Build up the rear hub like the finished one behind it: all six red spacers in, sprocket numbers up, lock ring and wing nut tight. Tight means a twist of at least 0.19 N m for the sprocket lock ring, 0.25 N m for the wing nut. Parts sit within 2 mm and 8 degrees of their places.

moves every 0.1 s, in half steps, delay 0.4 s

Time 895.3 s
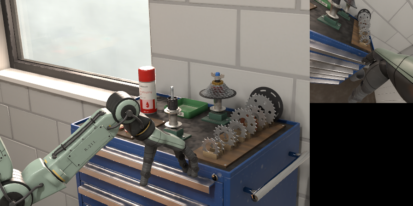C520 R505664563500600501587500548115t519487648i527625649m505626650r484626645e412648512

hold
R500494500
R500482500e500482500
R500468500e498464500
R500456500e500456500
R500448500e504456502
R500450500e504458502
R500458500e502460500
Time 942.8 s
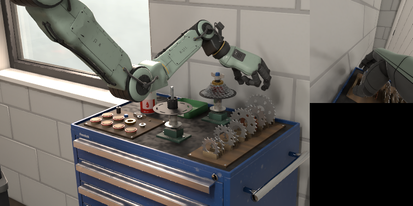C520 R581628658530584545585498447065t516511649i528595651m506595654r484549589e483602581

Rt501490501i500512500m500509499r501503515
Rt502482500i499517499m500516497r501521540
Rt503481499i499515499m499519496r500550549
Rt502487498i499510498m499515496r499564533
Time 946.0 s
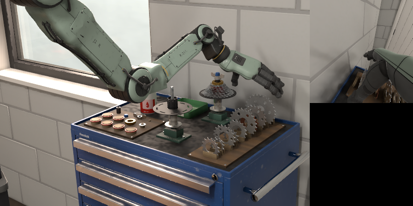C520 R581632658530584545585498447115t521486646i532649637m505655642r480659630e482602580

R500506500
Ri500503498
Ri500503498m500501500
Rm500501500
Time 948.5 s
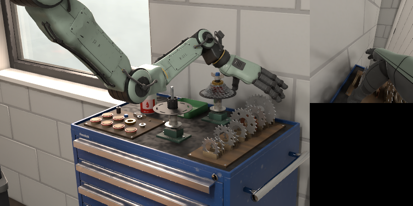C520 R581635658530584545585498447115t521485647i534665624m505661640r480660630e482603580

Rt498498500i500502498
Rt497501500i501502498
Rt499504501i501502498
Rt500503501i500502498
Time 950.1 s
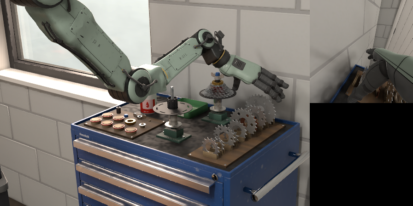C520 R581635658530584545585498447115t521487647i534668621m505661640r480660630e482603580

Rt501507502
Rt501503501i501502498
Rt498500500i501502498
Rt495499499i500502498
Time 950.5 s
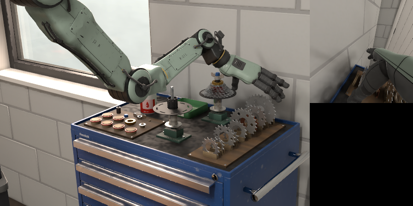C520 R581635658530584545585498447115t520485647i534670618m505661640r480660630e482603580

Rt495503501i500502498
Ri500502498
Rt499502501
Rt500502500i500502497
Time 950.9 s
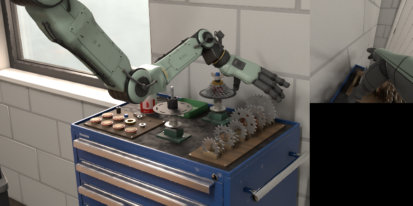C520 R581635658530584545585498447115t520489648i535673616m505661640r480660630e482603580

Rt500501500i500502497
Rt499498499
Rt500498500
Rt500498500
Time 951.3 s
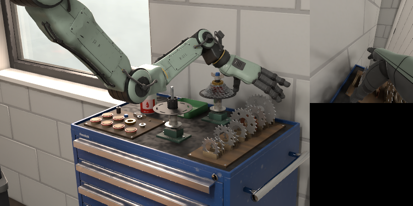C520 R581635658530584545585498447115t515492649i535674614m505661640r480660630e482603580

Rt500499500
Rt500501500
Rt500503501
Rt506497500i499498503
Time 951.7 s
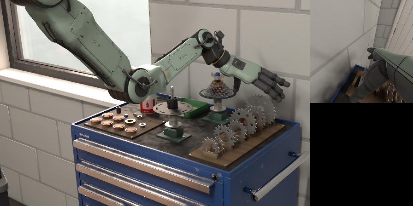C520 R581635658530584545585498447115t515491648i535674614m505661640r480660630e482603580

Rt504497500
Rt505497500
Rt502498499
Rt502498499
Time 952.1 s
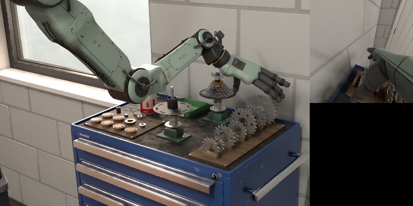C520 R581635658530584545585498447115t515492648i535674614m505661640r480660630e482603580

hold
Rt501498500
Rt502498500
Rt500498500
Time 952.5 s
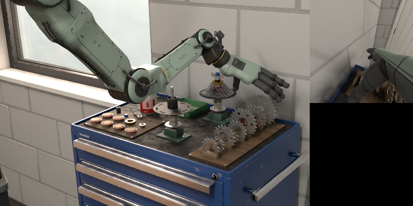C520 R581635658530584545585498447115t521488648i534671617m505661640r480660630e482603580

Rt499499500
Rt499501500
Rt499503501
hold
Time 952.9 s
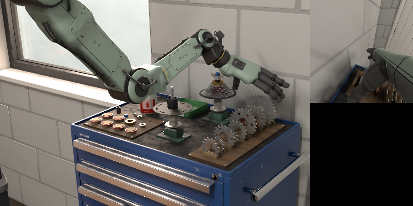C520 R581635658530584545585498447115t523486647i534671617m505661640r480660630e482603580

Rt501511502i500498502
hold
Rt501506501
Rt500498500i501503497
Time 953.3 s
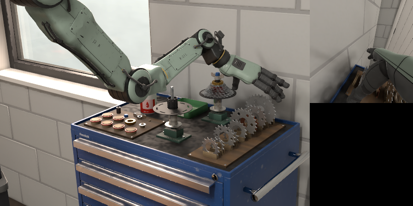C520 R581635658530584545585498447115t522486647i534671617m505661640r480660630e482603580

hold
Rt500498500i500503497
Rt500502500
Ri500499501
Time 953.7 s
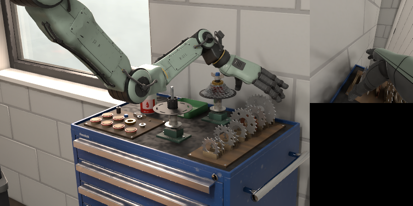C520 R581635658530584545585498447115t523496649i533666623m505661640r480660630e482603580

hold
Rt500499500i500498502
hold
Ri500499501
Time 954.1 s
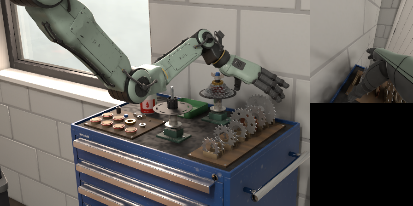C520 R581635658530584545585498447115t523494649i534670619m505661640r480660630e482603580

Rt500501500
hold
hold
Rt500499500
Rt500499500
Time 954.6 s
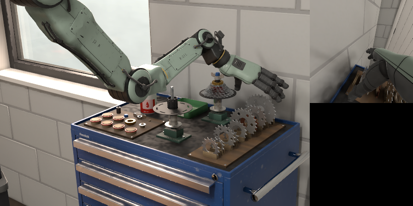C520 R581635658530584545585498447115t523495649i534667622m505661640r480660630e482603580

hold
Rt500501500
hold
hold
Rt500499500
hold
hold
hold
Rt499512502
Rt499522503
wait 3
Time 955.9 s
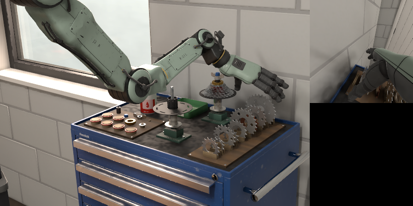C520 R581635658530584545585498447115t522497650i534667622m505661640r480660630e482603580

hold
Rt500499500
Rt500497500
hold
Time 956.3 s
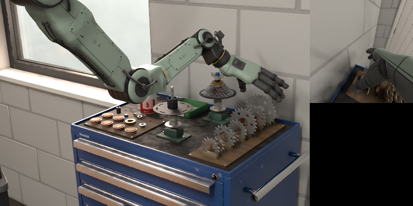C520 R581635658530584545585498447115t522516652i534667622m505661640r480660630e482603580

hold
R500502500
R500506500
R498508498
R498510498500498500500
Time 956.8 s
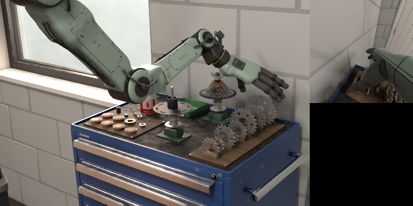C520 R581635658530584545585498447115t522513652i534667622m505661640r480660630e482603580

R500510500
R500510500500498502500
R500508500
R500510500
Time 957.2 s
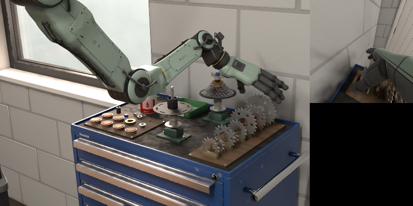C520 R581637658530584545585498447115t522513652i534667622m505661640r480660630e482603580

R498510500
R498512498502498500500
R498512498
R498510500
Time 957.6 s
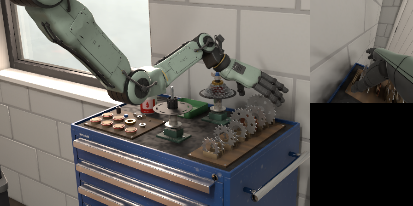C520 R581639658528584546586499449115t522513652i534667622m505661640r480660630e482603579

R498510500500498500500
R498510500
hold
hold
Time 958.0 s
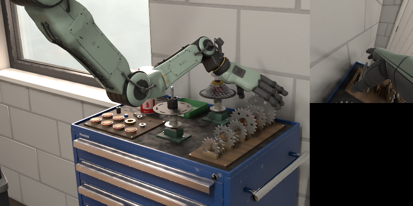C520 R580641658528584547586499449115t522513652i534667622m505661640r480660630e481604578

hold
R500502500t501498500
R500506500
R500508500t501498500
R500510498t501498500
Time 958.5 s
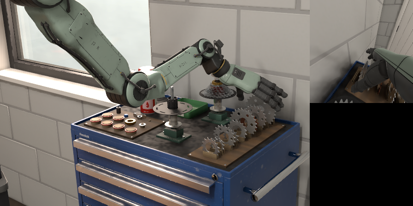C520 R580643658528584547587499450115t522513652i534667622m505661640r480660630e481604578

R500510498t501498500
R500510498t501498500
R500510500t500498500
R500512500t499498500
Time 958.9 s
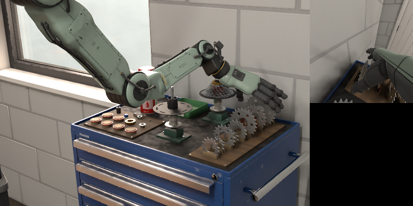C520 R580644658528584547587499450115t523511652i534667622m505661640r480660630e481605578

R500510502t497498500
R500510502
R500510500500500498500
R500510498t499501500
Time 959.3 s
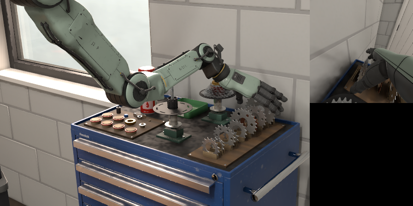C520 R580647658528584547587499450115t523509652i534667622m505661640r480660630e481605578

R500510498t499500500
R500508500t500499500
hold
hold
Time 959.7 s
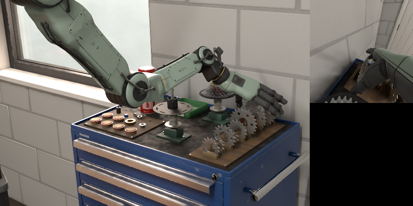C520 R580650658528584547587499450115t520507652i534667622m505661640r480660630e481605578

Rt506497500m500496502
R500500500t503498500m500494504
Rt499498500m499494504
Rt495515501m499494503
Rm500494503
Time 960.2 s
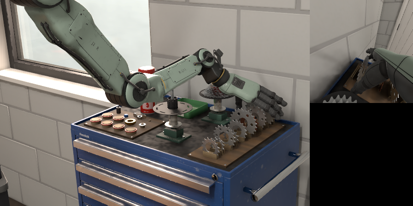C520 R580651658528584547587499450115t521506652i534667622m505661640r480660630e481605578

Rt499515501m500494503
Rt502515500m500494503
Rt503515500m500494503
Rt503515500
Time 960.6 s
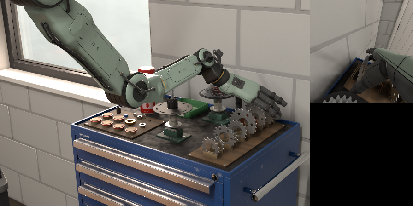C520 R580651658528584547587499450115t520512653i534667622m505652645r480660630e481605578

Rt503514500m501492503
Rt505512500
hold
Rt501511500
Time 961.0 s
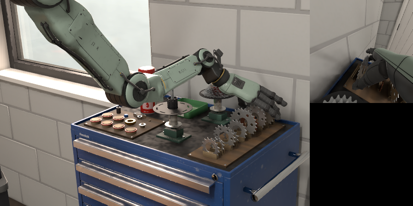C520 R580651658528584547587499450115t522522653i534667622m504652646r480660630e480605578

R500496500
R500494500
R500490500
R500488500
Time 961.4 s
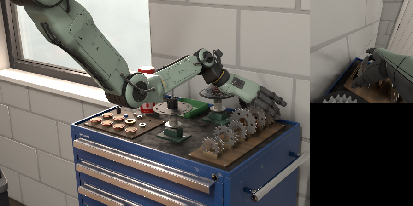C520 R580651658528584547587499450115t525523654i534667622m505652645r480660630e480605577

R500488498
R500490498
R500492498
R500494500
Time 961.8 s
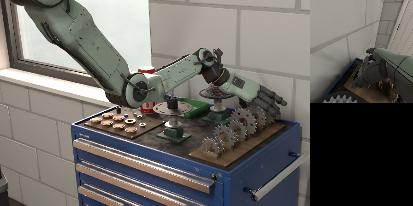C520 R580650658528584547587499450115t524523653i534667622m504652645r480660630e480605577

hold
hold
hold
hold
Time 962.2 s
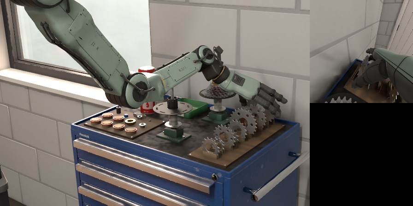C520 R580648658528584547587499450115t525523653i534667622m504652645r480660630e480605577

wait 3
R500490500
R500480500
R500468500
R498460498498500500500
R498454500
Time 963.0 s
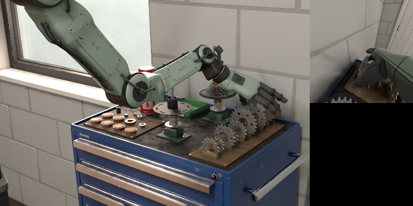C520 R580647658528584547587499450115t525523653i534667622m504652645r480660630e481605577

R498452500
R500450500
R500452500
R500456500
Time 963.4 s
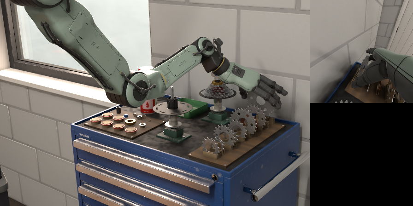C520 R580638658528584547587498450115t525524653i534667622m504652645r480660630e481604578

R500464498
R500472498
R500482500
R500490500
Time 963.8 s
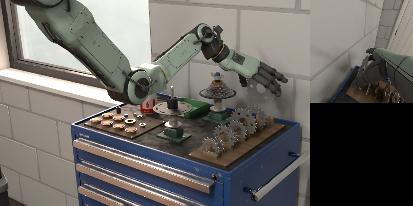C520 R580629658528584546587499450115t525524653i534667622m504652645r480660630e482603579

hold
hold
R496496498498496498500
R493494495494492497500
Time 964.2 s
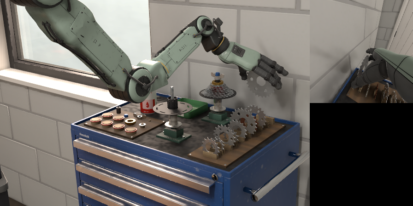C520 R580624658528584546587498450115t525524653i534667622m504652645r480660630e482602580

R487490491490488497500
R483488490486486498500
R482486488483482496500
R480484488483480494500
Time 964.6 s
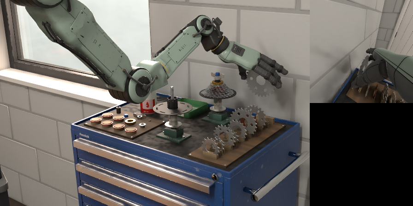C520 R579623658528584546588497452115t525524653i534667622m504652645r480660630e482602580

R480484486483480494500
R478484486481478496500
R477484489481478496500
R475486489481480494500
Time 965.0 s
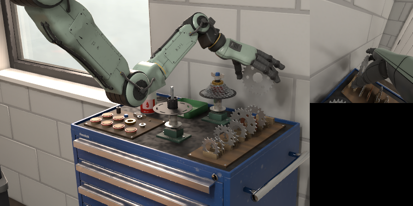C520 R575621655525589538593489466115t525524653i534667622m504652645r480660630e480605578

R474486487483480494500
R474486487483478494500
R472488487481480494500
R473488489481480494500
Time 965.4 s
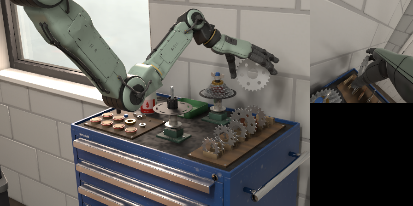C520 R569618652523593529597481484115t525524653i534667622m504652645r480660630e478608576

R473488489481480494500
R469490490481480494500
R468490488481480494500
R468490488483480494500
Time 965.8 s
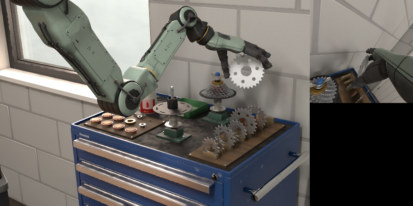C520 R563615649523595519597476503115t525523653i534667622m504652645r480660630e475610574

R469490490483480494500
R467492492481480494500
R469492492481480494500
R469494490481480492500
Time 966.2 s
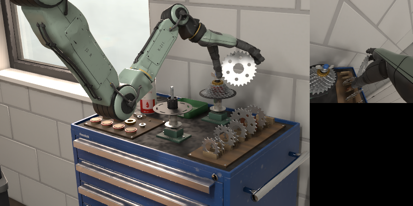C520 R556613646526596510594473521115t525523653i534667622m504652645r480660630e471612572

R466496488481480492500
R466496488483480492500
R467498490483482492500
R465498492481482492500
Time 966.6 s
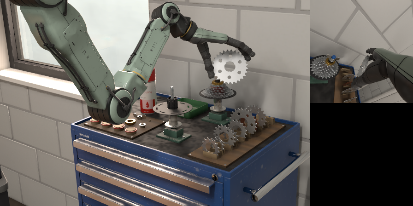C520 R549611644530595500587472540115t525523653i534667622m504652645r480660630e468614570

R465498492481480492500
R465502490481480492500
R465502490483482492500
R467504490483482492500
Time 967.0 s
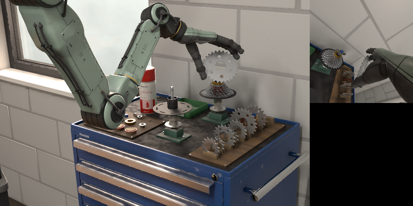C520 R542611641536593493580474554115t526523653i534667622m504652645r480660630e464616568

R467504492481480490500
R467504492481480490500
R467506492483482492500
R467506490483482490500
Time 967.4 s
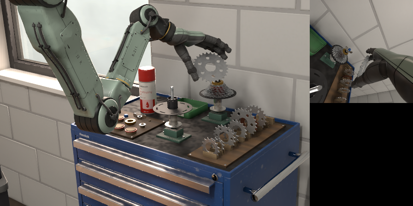C520 R534611639545588485567478571115t526523653i534667622m504652645r480660630e459619564

R467508492483482490500
R469510492483482490500
R471510491481482490500
R473510491481482490500
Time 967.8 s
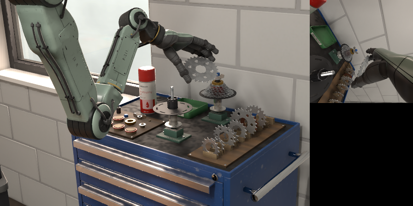C520 R528612637553583481556484581115t526524653i534667622m504652645r480660630e455621561

R473510493483482490500
R471510495483482490500
R471512495482482488500
R473512495482482488500
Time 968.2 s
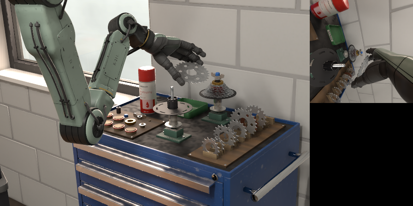C520 R521614635562575477542493590115t526524653i534667622m505652645r480660630e451623557

R471512493483482490500
R473510493485482490500
R477508495485484490500
R481508494487488491500
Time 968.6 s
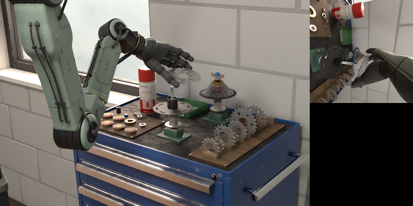C520 R515616634572566477528502596115t526524653i534667622m505652645r480660630e447625552

R485508496491490495500
R490506497494492497500
hold
hold
